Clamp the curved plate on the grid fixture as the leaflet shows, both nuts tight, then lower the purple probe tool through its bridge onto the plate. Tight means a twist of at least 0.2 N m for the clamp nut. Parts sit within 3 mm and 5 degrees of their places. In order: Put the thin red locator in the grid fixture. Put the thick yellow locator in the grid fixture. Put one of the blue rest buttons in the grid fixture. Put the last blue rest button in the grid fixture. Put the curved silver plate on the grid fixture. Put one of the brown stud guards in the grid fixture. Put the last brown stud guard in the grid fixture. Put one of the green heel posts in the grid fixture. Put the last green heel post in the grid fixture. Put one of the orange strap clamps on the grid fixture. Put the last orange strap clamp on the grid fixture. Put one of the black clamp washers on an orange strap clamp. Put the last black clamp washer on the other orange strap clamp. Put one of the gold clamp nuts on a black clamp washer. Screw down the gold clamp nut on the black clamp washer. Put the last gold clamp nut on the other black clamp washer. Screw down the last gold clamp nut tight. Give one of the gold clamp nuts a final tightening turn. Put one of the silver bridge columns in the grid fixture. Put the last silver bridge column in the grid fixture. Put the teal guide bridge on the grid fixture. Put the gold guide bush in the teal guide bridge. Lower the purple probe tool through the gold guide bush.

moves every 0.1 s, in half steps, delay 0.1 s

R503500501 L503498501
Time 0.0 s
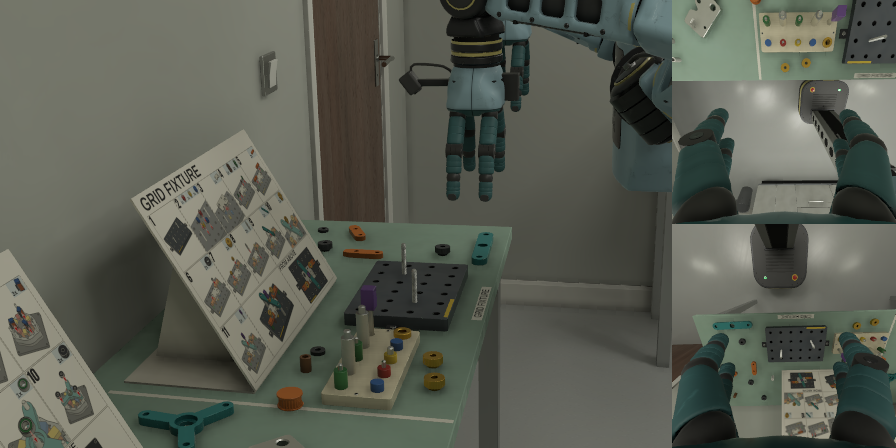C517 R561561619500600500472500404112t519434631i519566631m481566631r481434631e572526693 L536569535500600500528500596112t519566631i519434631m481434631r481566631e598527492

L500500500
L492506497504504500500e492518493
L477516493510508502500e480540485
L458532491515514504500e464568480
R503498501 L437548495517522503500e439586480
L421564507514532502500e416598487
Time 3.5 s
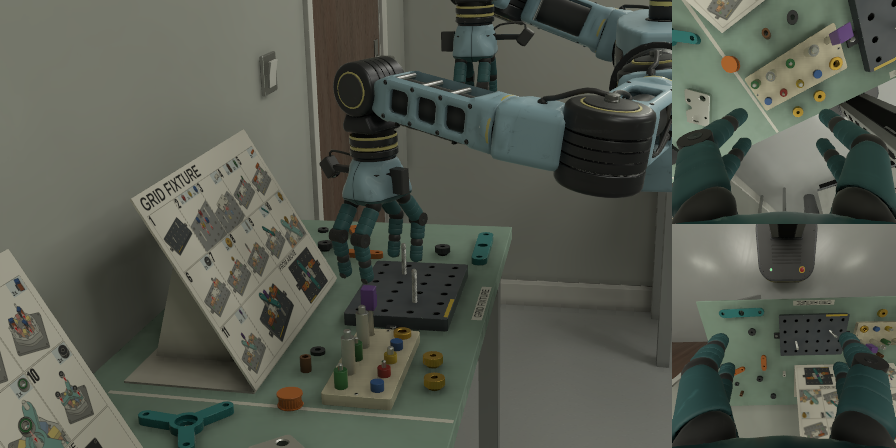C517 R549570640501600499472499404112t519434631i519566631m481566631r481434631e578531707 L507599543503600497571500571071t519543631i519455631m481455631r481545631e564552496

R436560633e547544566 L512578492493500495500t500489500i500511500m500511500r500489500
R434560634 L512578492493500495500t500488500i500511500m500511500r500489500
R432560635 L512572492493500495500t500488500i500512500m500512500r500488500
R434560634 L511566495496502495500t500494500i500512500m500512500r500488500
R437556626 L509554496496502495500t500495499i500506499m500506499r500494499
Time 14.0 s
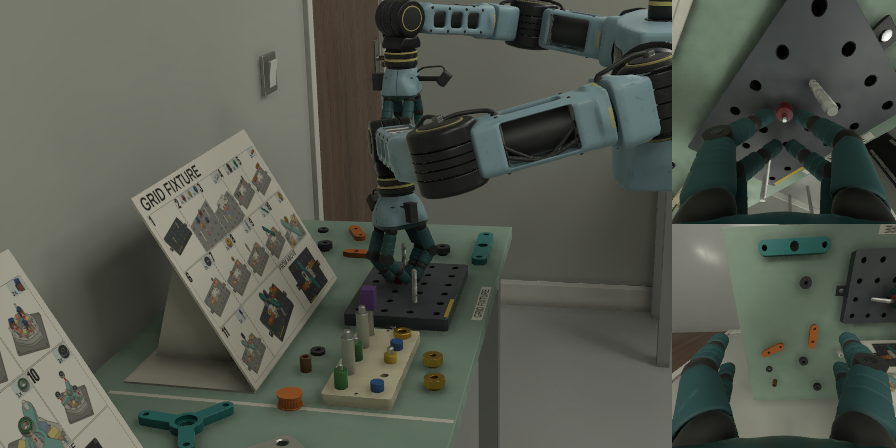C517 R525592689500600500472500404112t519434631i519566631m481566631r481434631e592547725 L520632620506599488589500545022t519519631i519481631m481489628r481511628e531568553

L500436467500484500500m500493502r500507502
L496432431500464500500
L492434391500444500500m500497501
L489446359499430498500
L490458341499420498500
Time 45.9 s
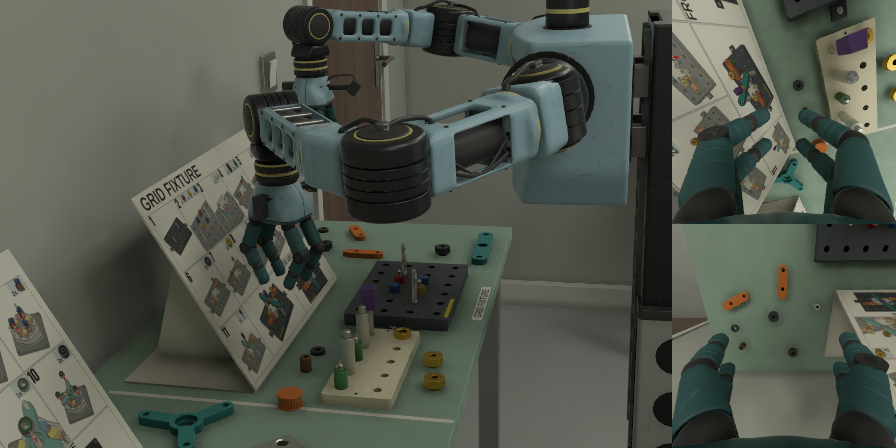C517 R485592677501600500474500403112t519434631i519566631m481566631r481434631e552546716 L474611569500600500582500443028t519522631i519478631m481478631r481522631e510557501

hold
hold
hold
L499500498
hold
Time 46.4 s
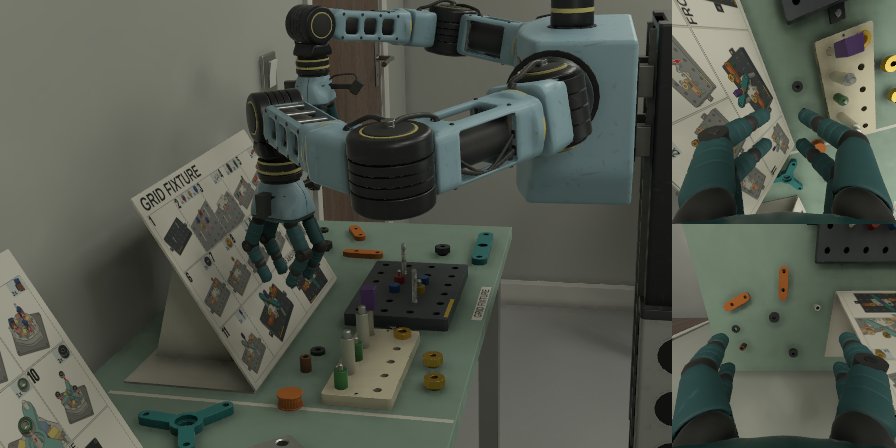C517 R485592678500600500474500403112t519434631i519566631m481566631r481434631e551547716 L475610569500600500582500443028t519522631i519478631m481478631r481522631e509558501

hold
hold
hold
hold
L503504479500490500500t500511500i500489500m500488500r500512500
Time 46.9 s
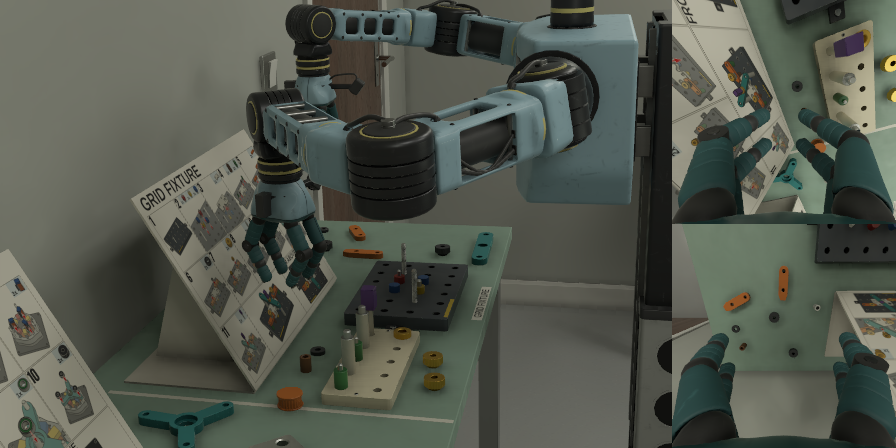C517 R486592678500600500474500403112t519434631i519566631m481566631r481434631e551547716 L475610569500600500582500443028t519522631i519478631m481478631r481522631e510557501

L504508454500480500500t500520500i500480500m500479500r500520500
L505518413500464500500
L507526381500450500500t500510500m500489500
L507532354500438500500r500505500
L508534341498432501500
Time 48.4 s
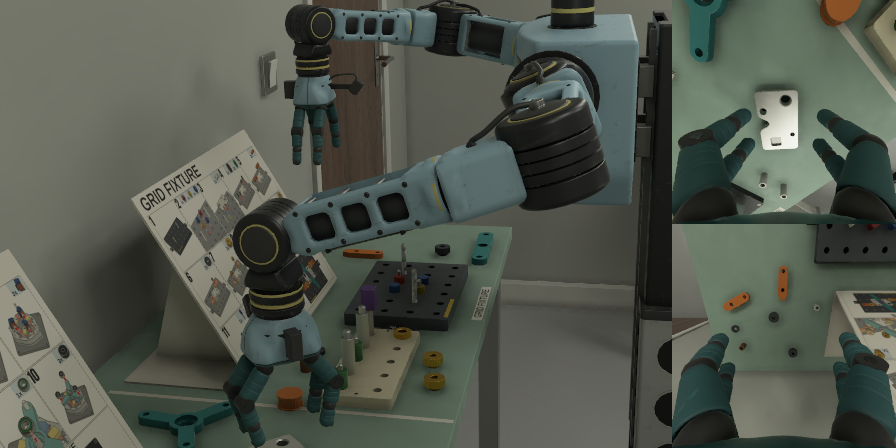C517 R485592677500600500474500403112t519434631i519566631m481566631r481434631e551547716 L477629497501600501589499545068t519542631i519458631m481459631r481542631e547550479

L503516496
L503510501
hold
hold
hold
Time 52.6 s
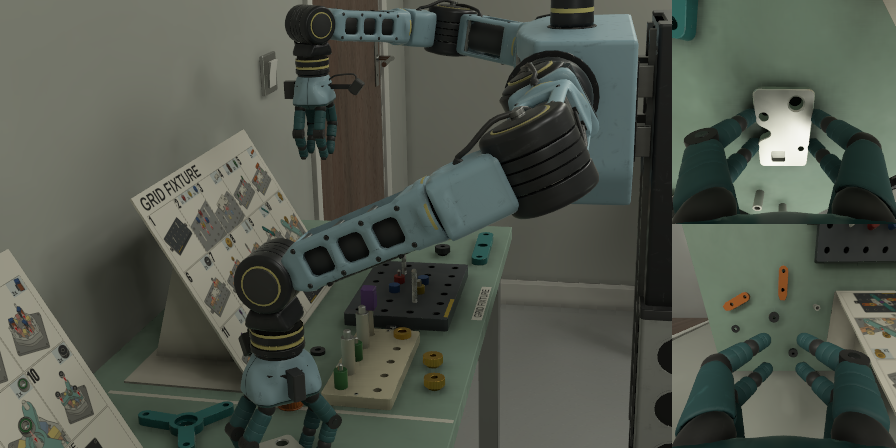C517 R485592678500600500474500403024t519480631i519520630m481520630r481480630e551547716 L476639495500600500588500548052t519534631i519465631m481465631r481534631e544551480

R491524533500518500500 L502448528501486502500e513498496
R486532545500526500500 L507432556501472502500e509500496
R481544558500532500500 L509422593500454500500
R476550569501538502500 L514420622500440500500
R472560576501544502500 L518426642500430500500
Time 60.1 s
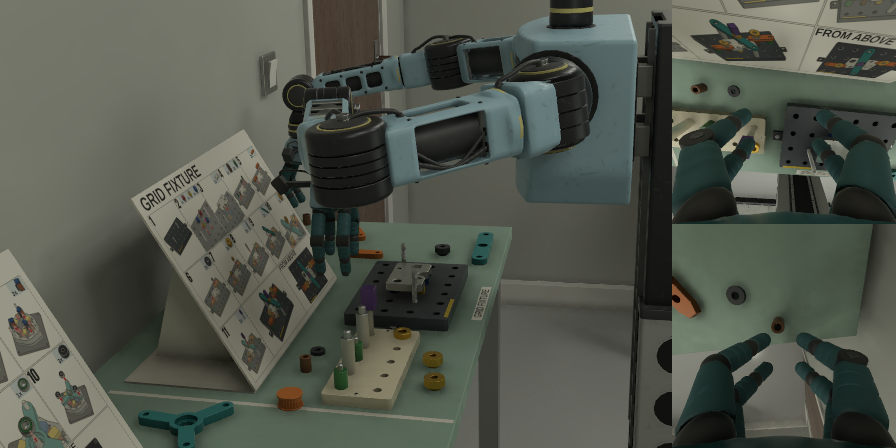C517 R478631732500600500407500537026t519479631i519521631m481521631r481479631e552562716 L492614592501600500525499597067t519541631i519459631m481459631r481541631e499559517

L455522411499618503500
L458526409499618503500e543490437
L463528405498616501500
L468530402500616500500
L474532399500616500500
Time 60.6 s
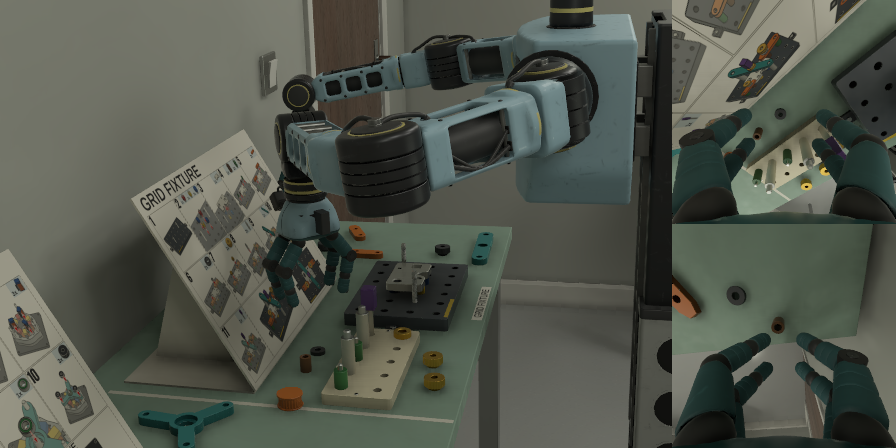C517 R478631732500600500407500537026t519479631i519521631m481521631r481479631e552562716 L482620574500600500588500547067t519541631i519459631m481459631r481541631e508558503

L478534404500610500500
L483534410498600501500
L489534427498580501500
L494532447498558501500
L499528470500534500500
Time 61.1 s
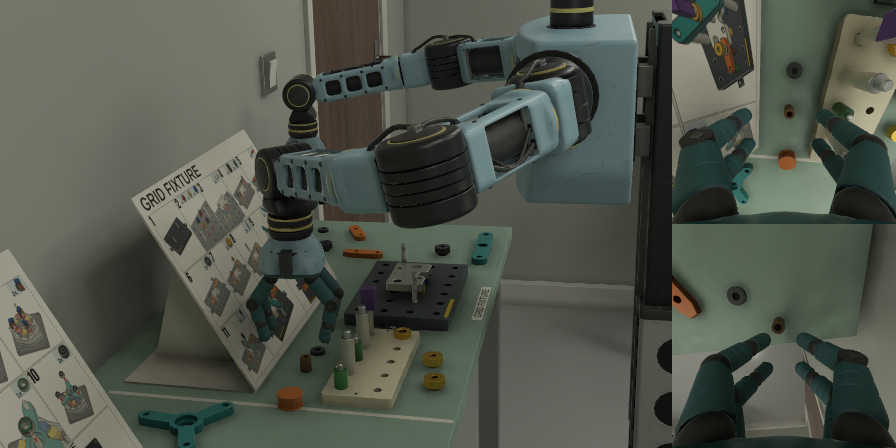C517 R478631732500600500407500537026t519479631i519521631m481521631r481479631e552562716 L478627556500600500598500478067t519541631i519459631m481459631r481541631e518558493

L499522485
L500516496
L502512499
hold
hold
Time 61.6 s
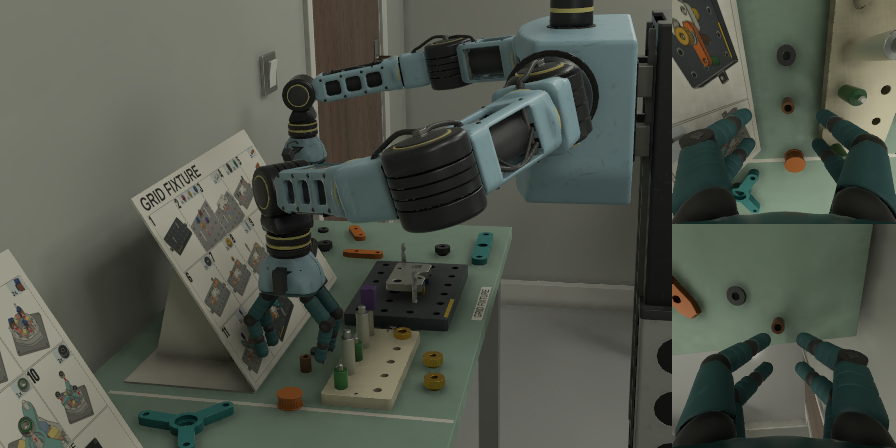C517 R478631732500600500407500537026t519479631i519521631m481521631r481479631e552562716 L478631553501600500595499468067t519541631i519459631m481459631r481541631e520558491

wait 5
R503500501 L503498501
hold
hold
hold
R507502492498500501500
R510506484
R511518486
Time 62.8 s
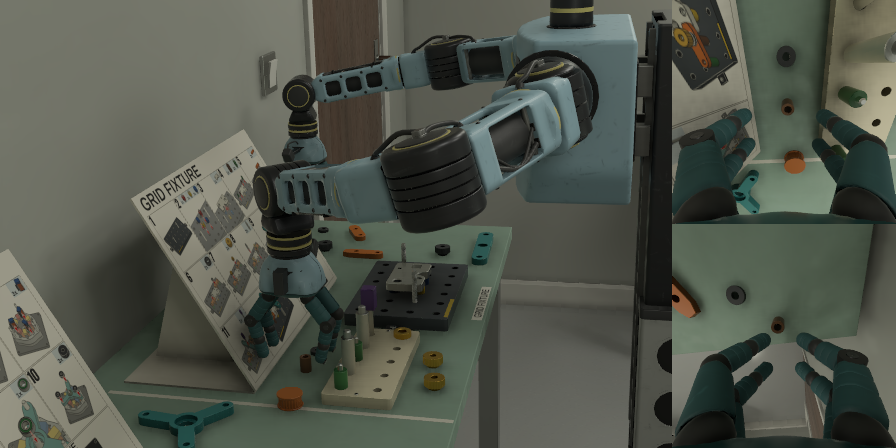C517 R478631732500600500407500537026t519479631i519521631m481521631r481479631e552562716 L478631553501600500595499468067t519541631i519459631m481459631r481541631e520558492

R506528490
R504530498
R502526499
R502516499
hold
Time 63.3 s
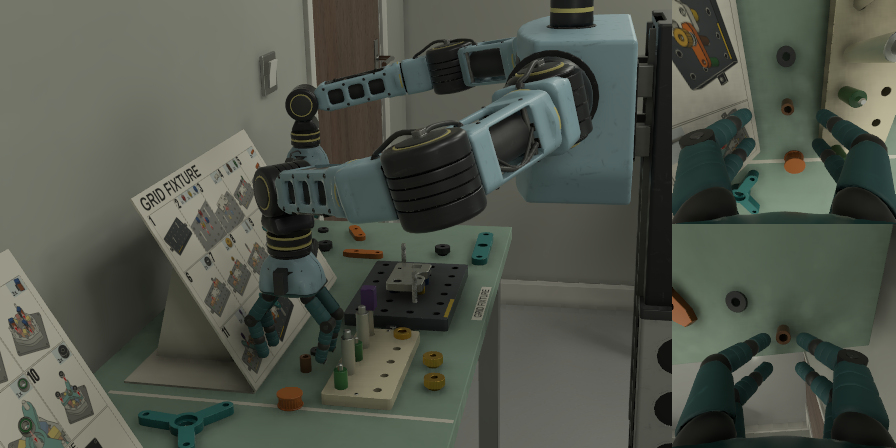C517 R479636731500600499407501537026t519479631i519521631m481521631r481479631e552564716 L478631553501600500595499468067t519541631i519459631m481459631r481541631e520558492

hold
hold
hold
R504500498t500510500i500495500m500494500r500506500
R504502498
R504502498t500505500i500494500m500494500r500506500
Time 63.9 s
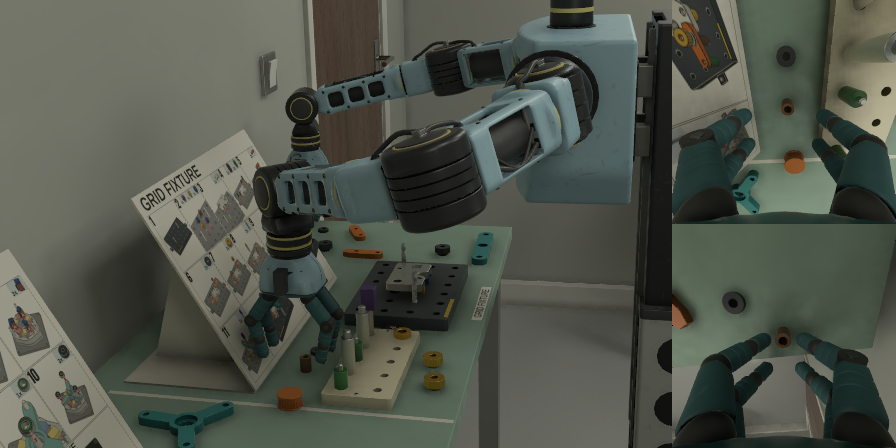C517 R479637731500600499407500537023t519481631i519520631m481520631r481480631e552565716 L478631553501600500595499468067t519541631i519459631m481459631r481541631e520558492

Rt500503500i500494500m500494500r500505500
Rt500502499i500497499m500497499r500503499
Rt500506498i500493497m500493497r500507497
Rt500509496i500488494m500490495r500510495
R502498499i500487495m500491496r500510496
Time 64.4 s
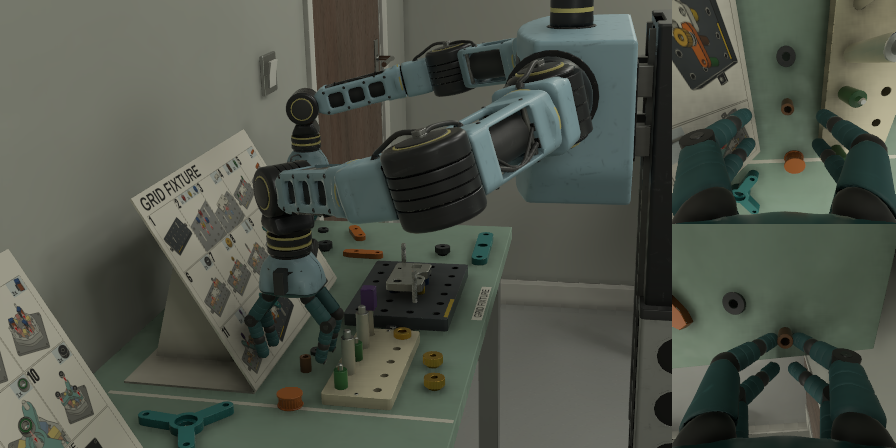C517 R479637730500600499407500537012t519487631i519516631m481511630r481488630e552565716 L478631553501600500595499468067t519541631i519459631m481459631r481541631e520558492

R504486498t500509497i500487495m500493497r500507497
R505472493e505484506
R516464472501498502500e520478519
R528464447501496502500e535476527
R544464412500494500500
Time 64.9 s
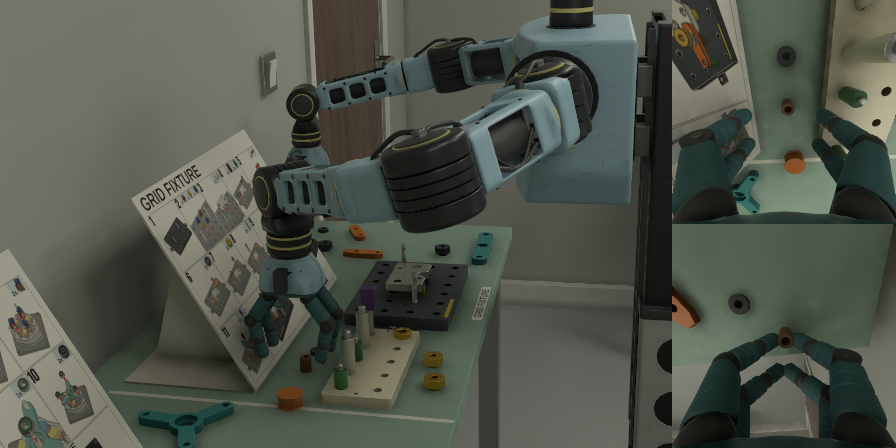C517 R479634729500600500407500536010t519489631i519515631m481506628r481494628e554563717 L478631553501600500595499468067t519541631i519459631m481459631r481541631e520558492

R556462386499492498500
R564460367499490498500
R571460357499490498500
R574462353497490499500
R573464352496490497500e509488505
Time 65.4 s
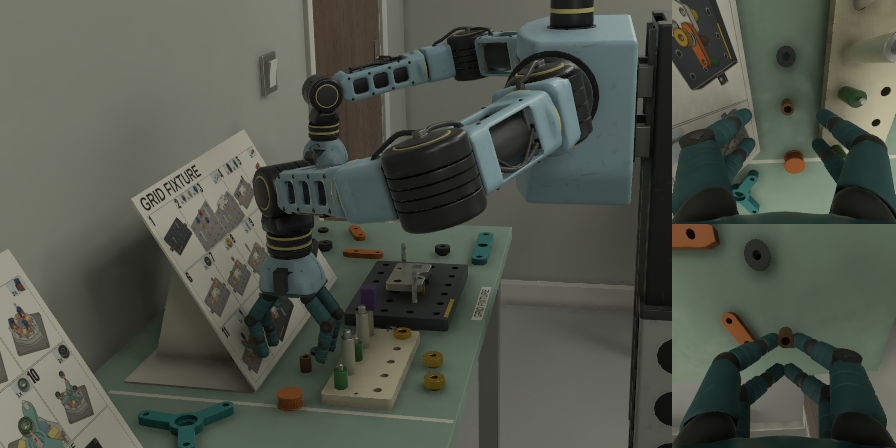C517 R490627707499600501405499531010t519489631i519515631m481506628r481494628e564559723 L478631553501600500595499468067t519541631i519459631m481459631r481541631e520559492

R573466352496490497500e495488498
R573466352498490496500
R573468352499490498500
R573468352499490498500
R573470352499490498500
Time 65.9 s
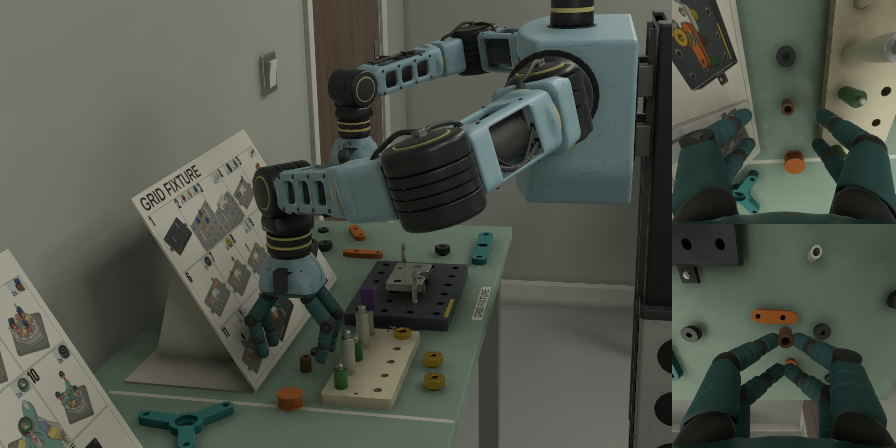C517 R504620677500600501403499525010t519489631i519515631m481506628r481494628e564557723 L478631553501600500595499468067t519541631i519459631m481459631r481541631e520558492

R573472352499490498500
R569476362497492499500e426496453
R561482377497492499500 Le498498501
R548492406
R535502434
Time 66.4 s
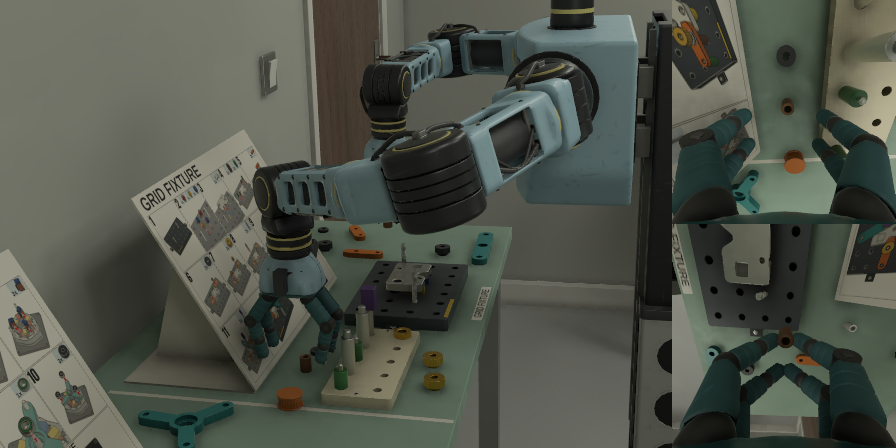C517 R517615648499600501402499518010t519489631i519515631m481506628r481494628e551557716 L478631553501600500595499468067t519541631i519459631m481459631r481541631e520559492

R522512463499498498500
R512514483
R505512496
R502510499
hold
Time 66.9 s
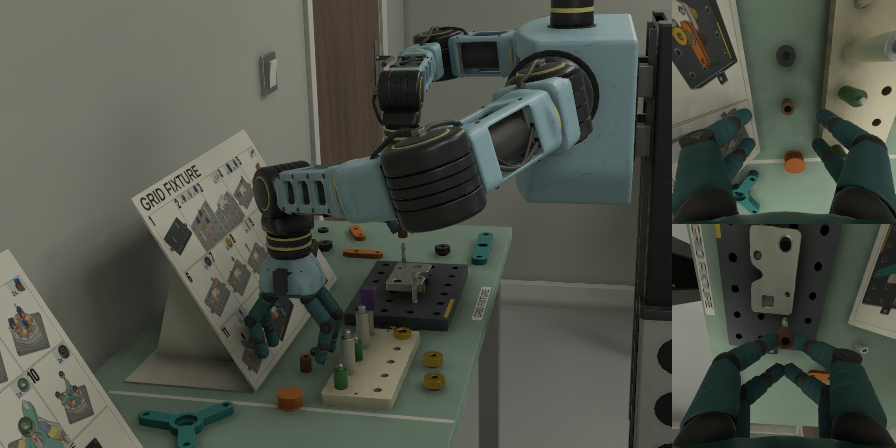C517 R521616639500600501401500517010t519489631i519515631m481506628r481494628e545557711 L478631553501600500595499468067t519541631i519459631m481459631r481541631e520558492

R503502501
hold
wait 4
R502500504
hold
hold
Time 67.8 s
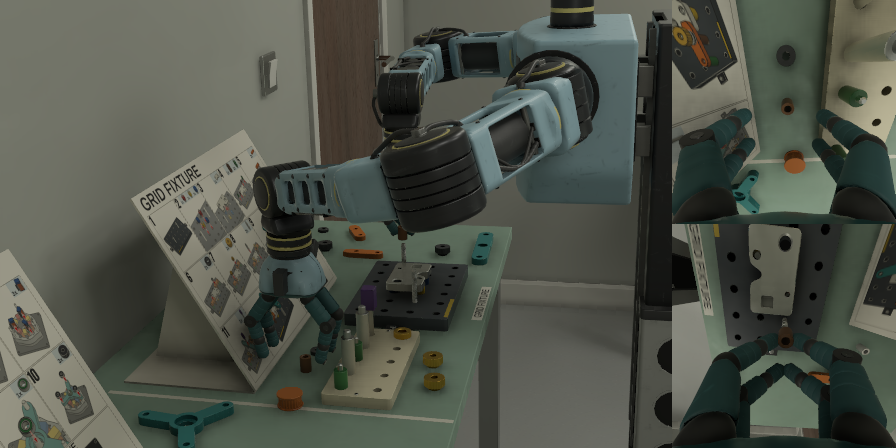C517 R521617639500600500401500517010t519489631i519515631m481506628r481494628e546558711 L478631553501600500595499468067t519541631i519459631m481459631r481541631e520558492

R503500501
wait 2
R504502500 L503500501t500488500i500512500m500512500r500488500
R504506500 L503502501
R505512502 Lt500488500i500512500m500512500r500488500
R504514500 Lt500489500i500512500m500512500r500488500
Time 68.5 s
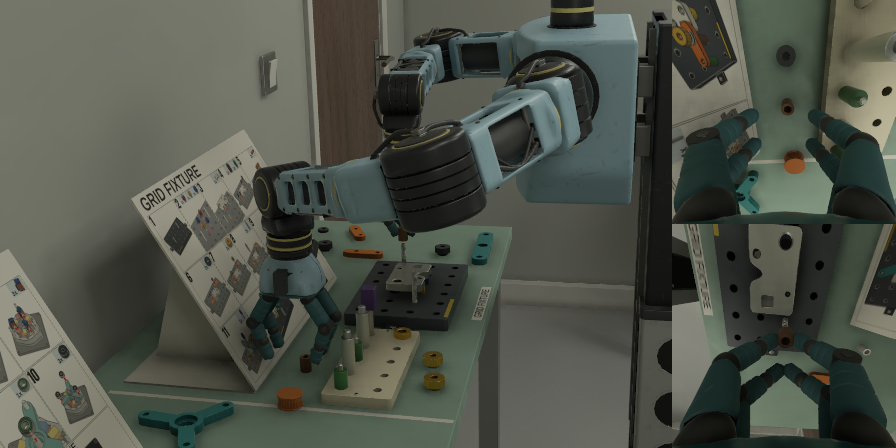C517 R521618639500600500401500517010t519489631i519515631m481506628r481494628e546558711 L478631553501600500595499468047t519531631i519468631m481468631r481532631e520558492

R503514501 Lt500497500i500505499m500505499r500495499
R503510501 Lt500492498i500513497m500513497r500487497
R503506501 Lt500498499i500503499m500503499r500497499
Lt500493498i500511497m500511497r500490497
L506500499t500500501i500499501m500499501r500501501
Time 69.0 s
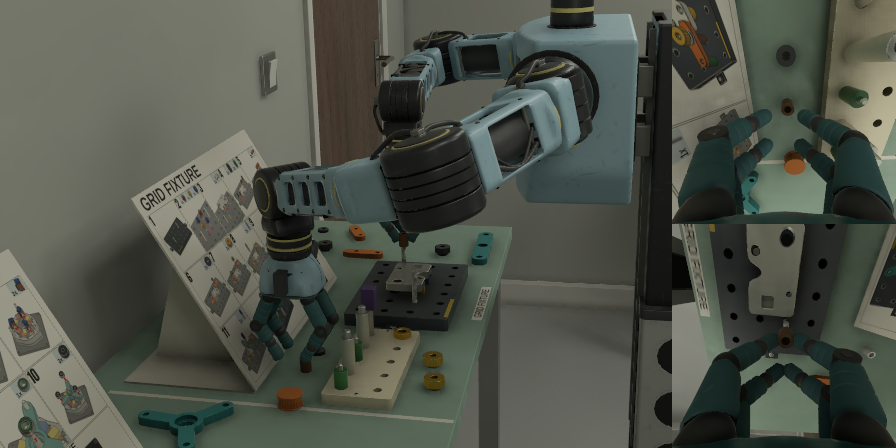C517 R522620639500600501401500517010t519489631i519515631m481506628r481494628e546559711 L478631553501600500595499468025t519521630i519480630m481480630r481520630e520558492

L510504497t500497500i500506499m500506499r500494499
L510516497t500503502i500497502m500497502r500504502
L506528499t500501501i500497501m500497501
L504530500
L503526501
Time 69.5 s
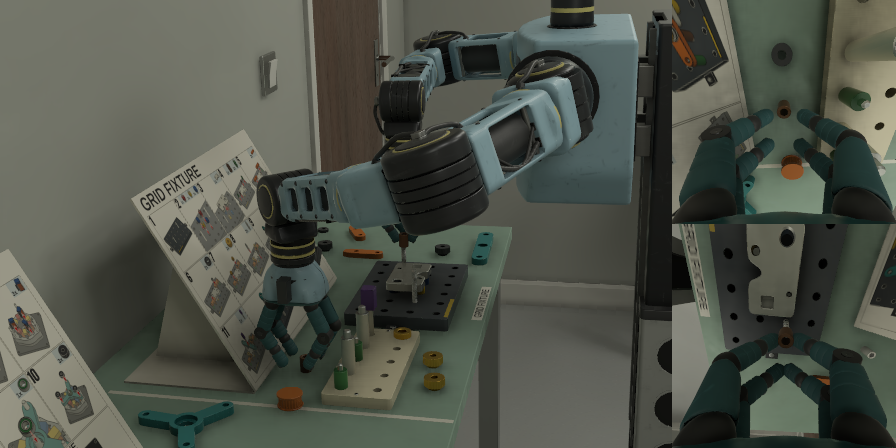C517 R522620639500600501401500517010t519489631i519515631m481506628r481494628e546559711 L479634553501600500595499468024t519521631i519481631m481481631r481520631e520559491

hold
hold
L503500501499500503500
hold
hold
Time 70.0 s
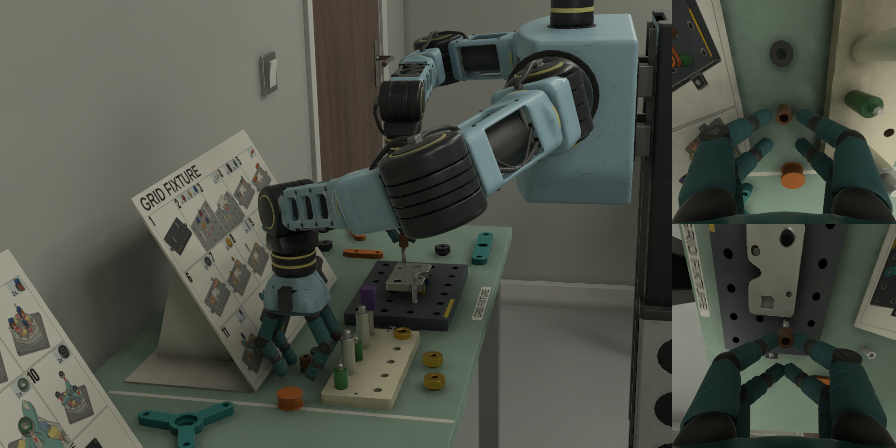C517 R522620639500600500401500517010t519489631i519515631m481506628r481494628e546559711 L479637553500600500595500468025t519521631i519479631m481480631r481521631e520560492

hold
R503514501
R503528501
R503538501
R503542501 L500500500
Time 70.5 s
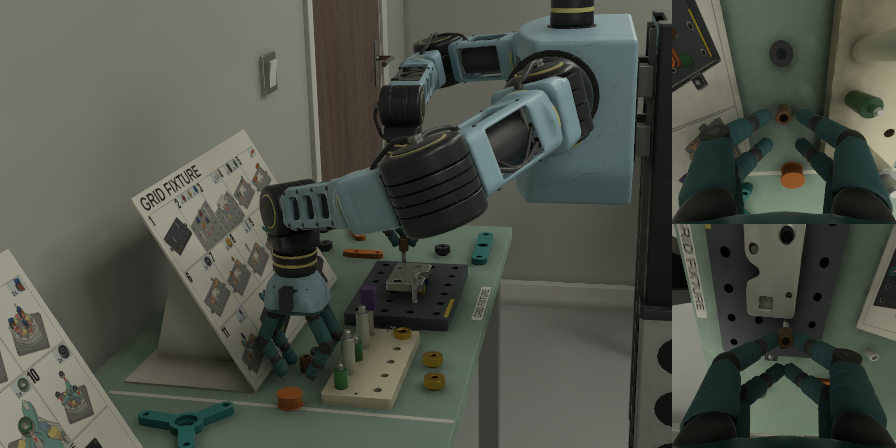C517 R522623639500600500401500517010t519489631i519515631m481506628r481494628e546560711 L479637553500600500595500468025t519521631i519479631m481480631r481521631e520560492

R503542501
R503542501
R503536501 L503498501
R503528501
hold
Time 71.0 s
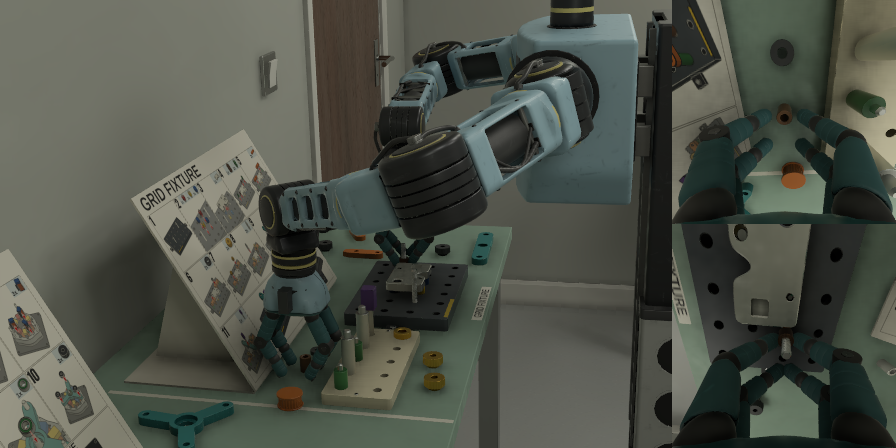C517 R522631639501600501401500517010t519489631i519515631m481506628r481494628e546564711 L479637553500600500595500468025t519521631i519479631m481480631r481521631e520560492

hold
R503502501
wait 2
R503500501t500504498i500493498m500498499r500502499 L503500501t500495500i500509500m500504500r500495500
R503498501t500499500i500500501m500499500r500499500
Rt500498500i500502500m500502500r500498500 Lt500495500i500504500m500504500r500495500
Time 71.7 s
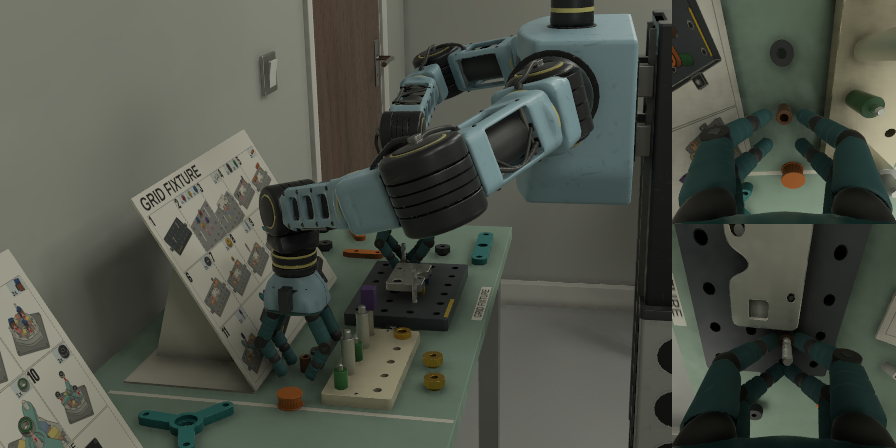C517 R522633639500600500401500517011t519489631i519515631m481506628r481494628e546565711 L479637553500600500595500468023t519520631i519481631m481480631r481520631e520560492

R503494501t500496500i500504499m500504500r500496500 L502500499t500495500i500503500m500504500r500495500
R503482501t500491500i500508499m500510501r500491501 Lt500499500i500499500m500504500r500495500
R500468504m500511502r500490502 Lm500504500
R493456523t500495500i500502500m500509502r500491502 Lt500497499i500503499m500501500r500498499
R486448549i500499500m500506502r500494502 L503498501t500493498i500509497m500505498r500494497
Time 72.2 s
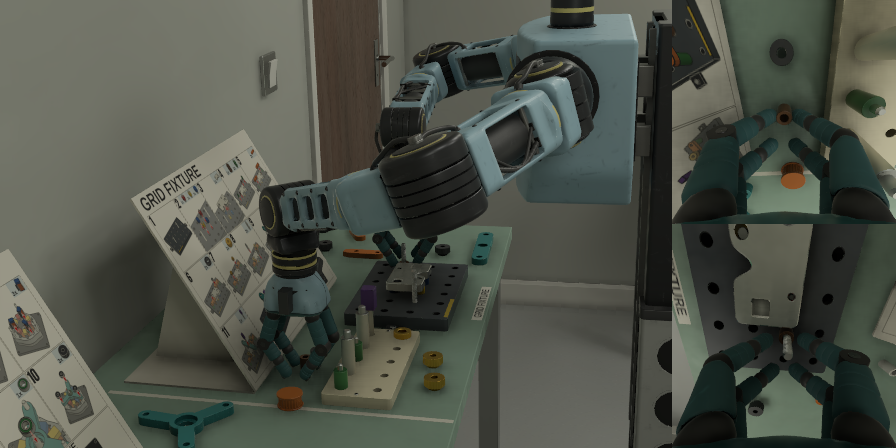C517 R522630640500600500401500517027t519480631i519523631m481514629r481485629e546564711 L479637553500600500595500468015t519515631i519485631m481486631r481512631e520560492

R474444584m500504501r500496501 L504486503t500490497i500514495m500509496r500490496
R466442610 L503472507m500510496r500490496
R460446628 L507458528500498500500i500515494
R455448637500500500500 L514452553500496500500t500491497
R453452642 L526444585500494500500
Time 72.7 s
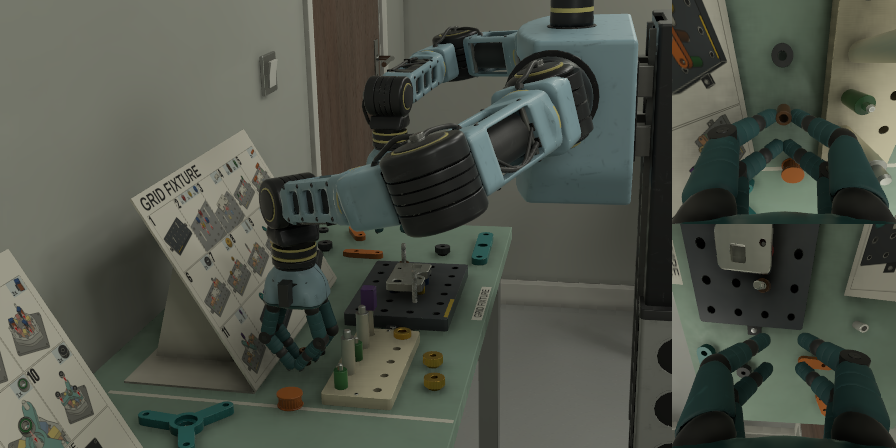C517 R516619656500600500401500517027t519479631i519522631m481521631r481479631e558558720 L479634554500600500595500469011t519513631i519486631m481493628r481505628e520559492

R453454642 L539438608500492500500
R454458644e552478521 L555434622500492500500e435496563
R456460643e541480511 L569432624500490500500e431488573
R458462634e527484509 L586434618501490497500
R463466620e513490505 L601438609501490497500
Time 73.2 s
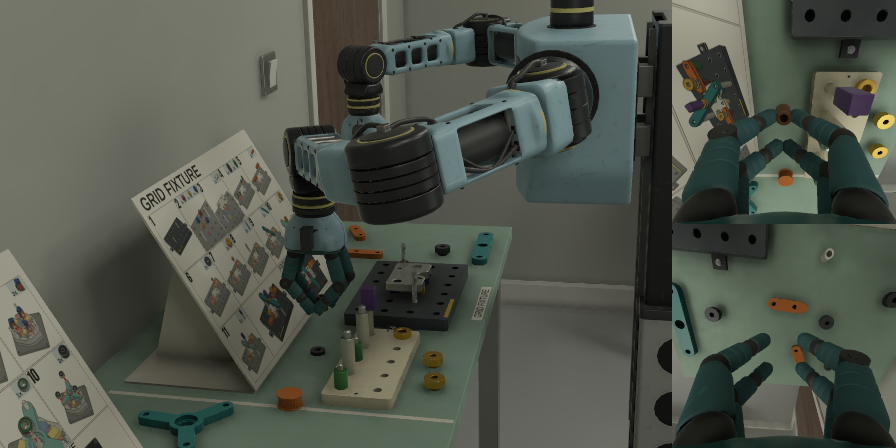C517 R506610685501600499401501517027t519479631i519522631m481521631r481479631e571553726 L487622575499600500596501474011t519513631i519486631m481493628r481505628e509558502

R470474594e504494503 L618446596501490497500
R478482569e498496501 L627456583502490499500
R488490539e497498499 L627476565502490499500
Re496500497 L617494548502492499500
L585516530501494497500
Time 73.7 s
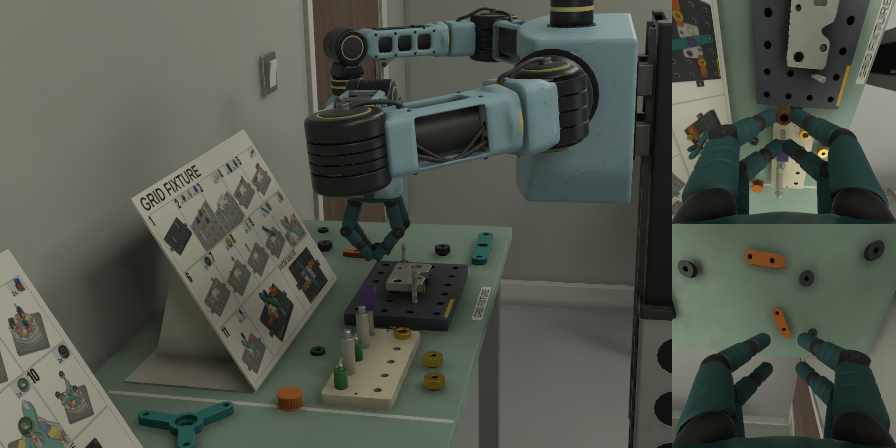C517 R500605704501600499401501517027t519479631i519522631m481521631r481479631e573552727 L510611594499600500598500481011t519513631i519486631m481493628r481505628e498556519

L553528517
L525532506
L512526501
L505518497
hold
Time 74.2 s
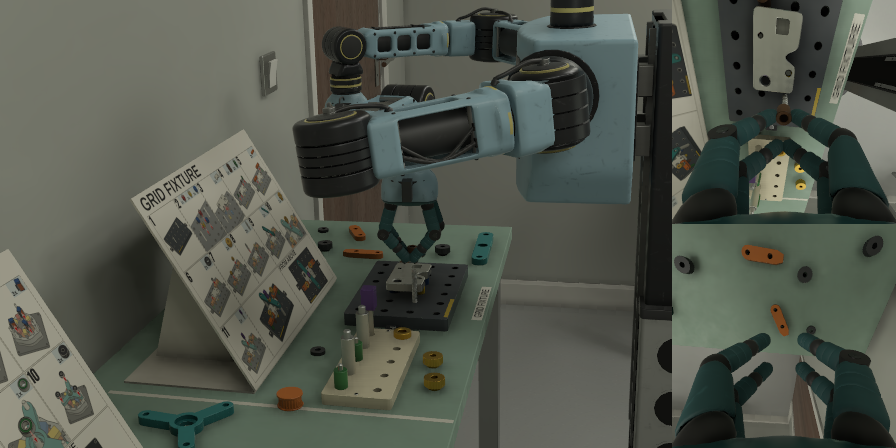C517 R500605705500600500401500517027t519479631i519522631m481521631r481479631e573552727 L521616599500600500599499483011t519513631i519486631m481493628r481505628e495559527

hold
L501502497
hold
hold
L502500499
hold
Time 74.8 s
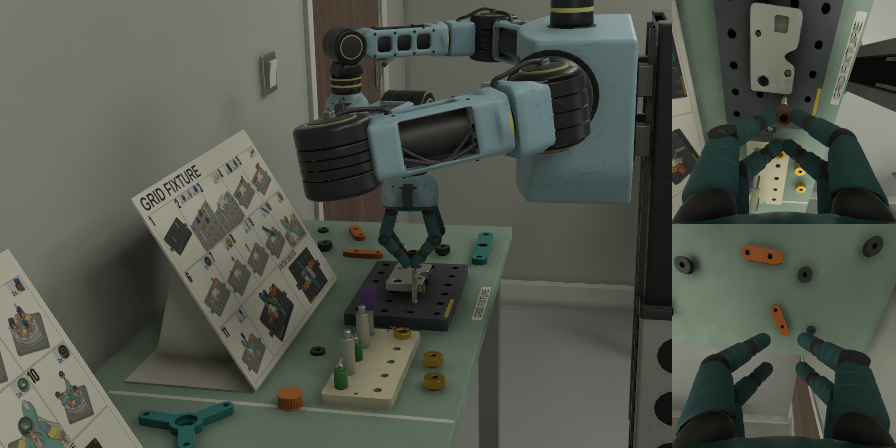C517 R500605705500600500401500517027t519479631i519522631m481521631r481479631e573552727 L521617599501600500599499483011t519513631i519486631m481493628r481505628e495560527

hold
hold
hold
R500498496
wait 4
L503502496
L502506495
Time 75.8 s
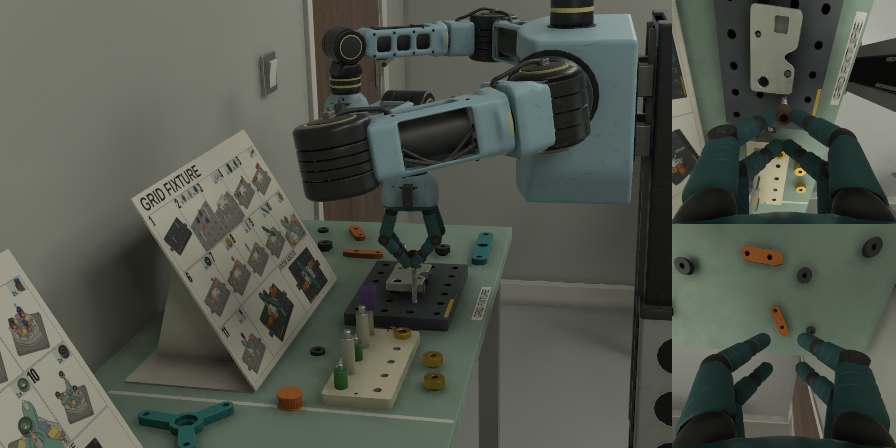C517 R500605704500600500401500517027t519479631i519522631m481521631r481479631e573552727 L521617599501600500599499483011t519513631i519486631m481493628r481505628e495560527

L502510495
L502514495
L501512497
L501510497
hold
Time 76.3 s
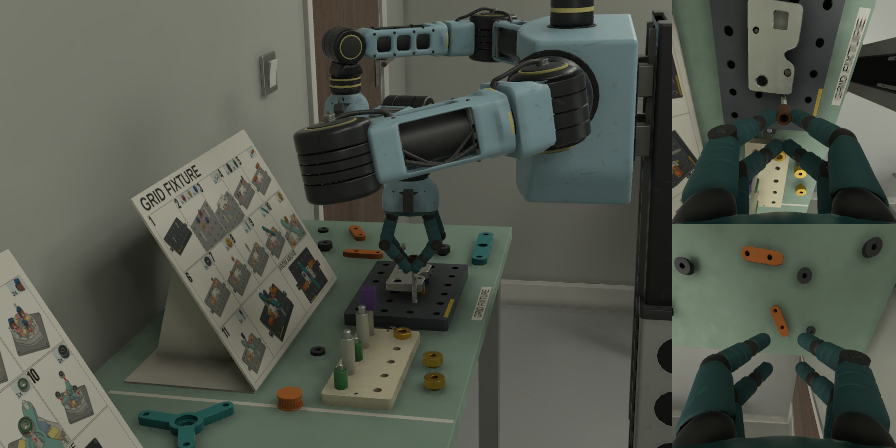C517 R500605704500600500401500517027t519479631i519522631m481521631r481479631e573552727 L521619598501600500599499483011t519513631i519486631m481493628r481505628e496561526

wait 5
L503500496
hold
hold
L501500497
hold
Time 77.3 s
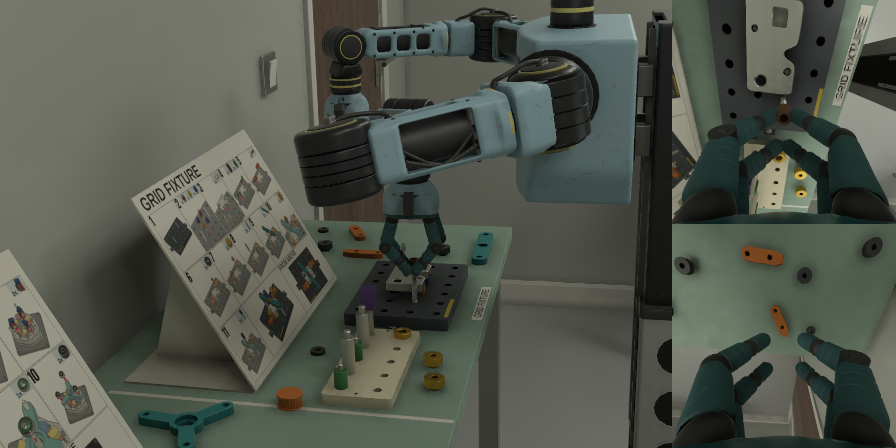C517 R500605704500600500401500517027t519479631i519522631m481521631r481479631e573552727 L521620598501600500599499483011t519513631i519486631m481493628r481505628e496561526

hold
L502514499
L502528499
L502538499
L503542496
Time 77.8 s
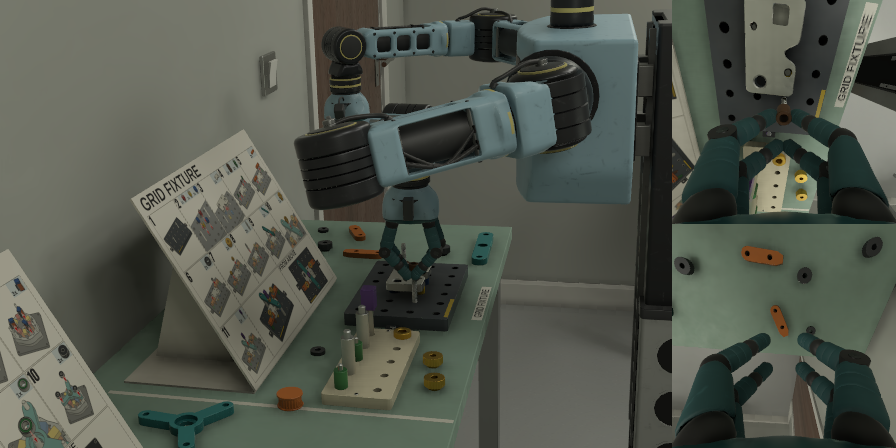C517 R500605704500600500401500517027t519479631i519522631m481521631r481479631e573552727 L521623598501600500599499483011t519513631i519486631m481493628r481505628e496562526

L501542497
L501542497
L501534497
L503528496
hold
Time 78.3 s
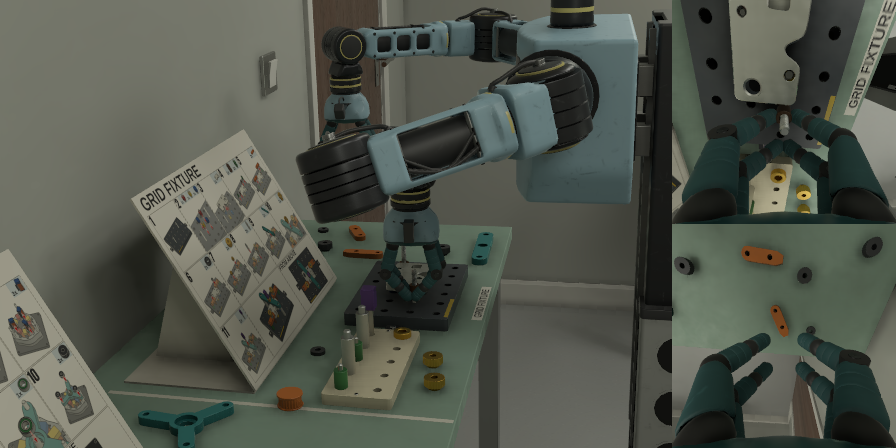C517 R500605704500600500401500517027t519479631i519522631m481521631r481479631e573552727 L521631598501600500599499483011t519513631i519486631m481493628r481505628e496566526

L501508497
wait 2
Lt500493497i500510496m500504498r500497498
L502498499t500498499i500503499m500501499r500499499
Lt500501500i500499500m500499500r500501500
L502494499t500503500i500497500m500497500r500503500
L501480497t500505500i500495500m500495500r500505500
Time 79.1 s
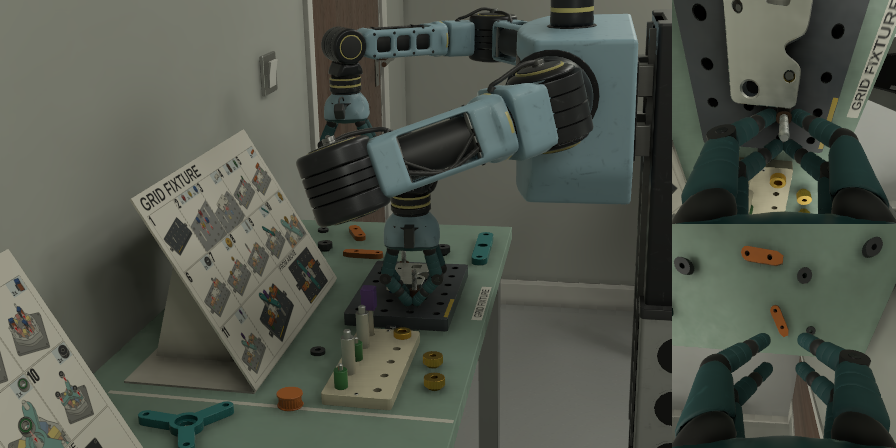C517 R500605704500600500401500517027t519479631i519522631m481521631r481479631e573552727 L521632598501600500599499483014t519515631i519485631m481492628r481507628e497567526

L501462497t500508500i500492500m500491502r500511502
L495434494500498500500t500505500i500496500m500491502r500511502
L487410486500496500500m500492502r500509502
L466392467500492500500
L444388445500488500500m500497501r500503501
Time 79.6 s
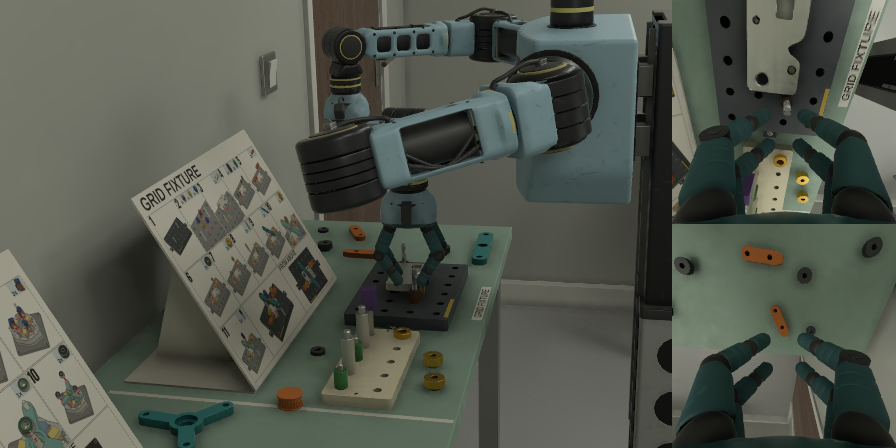C517 R500605704500600500401500517027t519479631i519522631m481521631r481479631e573552727 L520621597501600500599499485027t519522631i519479631m481481630r481518630e496563525

L423404415498482501500
L410428392498478501500
L410460373498476501500
L416486358498474501500
L430508350498472501500r500501500
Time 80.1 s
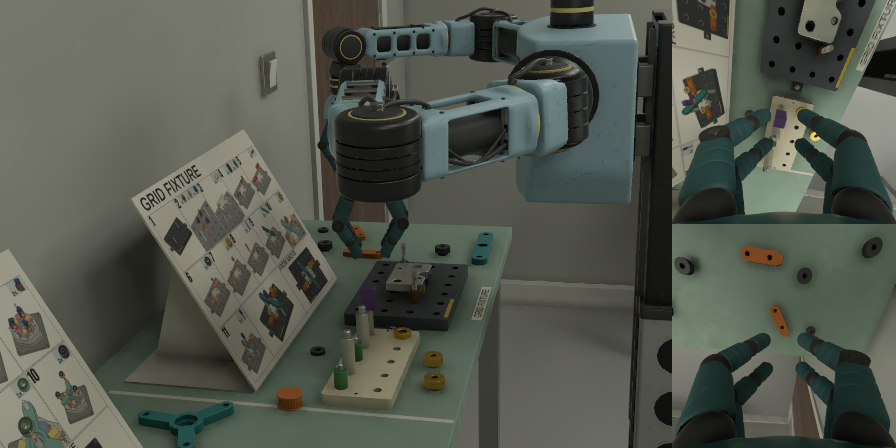C517 R500605704500600500401500517027t519479631i519522631m481521631r481479631e573552727 L503605578500600501600500498027t519522631i519479631m481480631r481520631e506554504

L444526343497472499500
L461540341497472499500
L475552343498474501500
L489558354498476501500
L500562371496480502500
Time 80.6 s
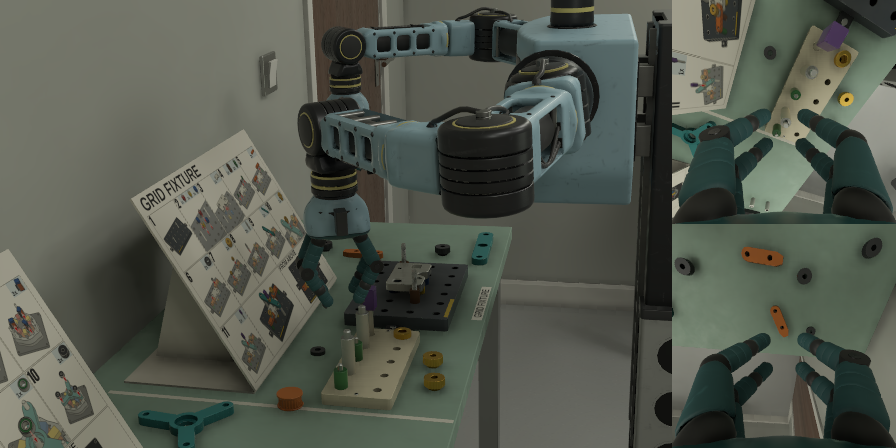C517 R500605704500600500401500517027t519479631i519522631m481521631r481479631e573552727 L493612548501600501599499517027t519522631i519479631m481480631r481521631e532553484

L505558404496486502500
L505552437
L504540467498496501500
L502528486
L503518496
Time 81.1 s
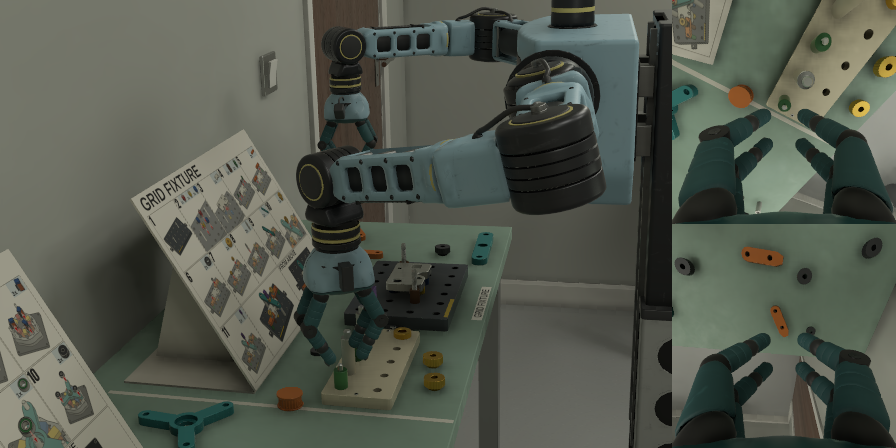C517 R500605704500600500401500517027t519479631i519522631m481521631r481479631e573552727 L493623532501600500597499525027t519522631i519479631m481480631r481521631e546551479

L502510499
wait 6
L503500501
hold
L504500503
hold
